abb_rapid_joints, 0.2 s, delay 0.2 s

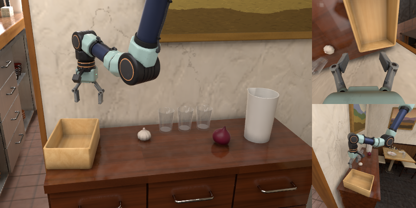R joints -20 13 89 0 -102 51, 397 145 178, 0 1 -100, 51 86 0, 82. Torso joints 578. Base. Camera -746 340 649, 85 -35 -39, -38 -93 2
MoveAbsJ [-19.8,13.3,88.7,0.4,-102.0,50.6], vmax, fine, tool0;
g_MoveTo 81.8;
Set_torso [577.5];
Set_base [0.0,0.0,0.0];

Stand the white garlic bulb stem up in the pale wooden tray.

MoveAbsJ [-9.3,6.1,91.2,0.2,-97.3,57.3], vmax, fine, tool0;
Set_base [-0.1,-0.1,0.0];
